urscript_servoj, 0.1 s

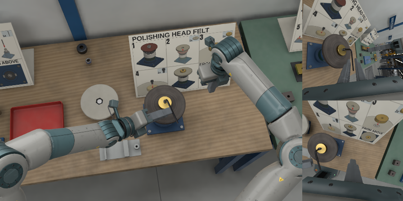R joints 131 49 -119 83 -65 96 -159, 620 -408 254, 0 0 -100, 13 -99 0, 0. L joints 141 -3 -136 112 -37 -18 79, 561 -234 229, 33 -80 -49, 3 -52 86, 16. Torso joints 617. Base. Camera 185 -130 1313, 37 -5 -93, -14 -99 0
servoj([2.2950, 0.8467, -2.0839, 1.4465, -1.1282, 1.6840, -2.7687]) # right
rq_move(255) # right
servoj([2.4616, -0.0501, -2.3727, 1.9586, -0.6439, -0.3149, 1.3865]) # left
rq_move(222) # left
set_torso([0.617])
set_base([0.000, 0.000, 0.0000])

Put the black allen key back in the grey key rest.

servoj([2.2945, 0.8469, -2.0840, 1.4456, -1.1282, 1.6839, -2.7700]) # right
servoj([2.4669, -0.1139, -2.3844, 1.9166, -0.6271, -0.3041, 1.3729]) # left
set_base([0.000, 0.000, -0.0003])
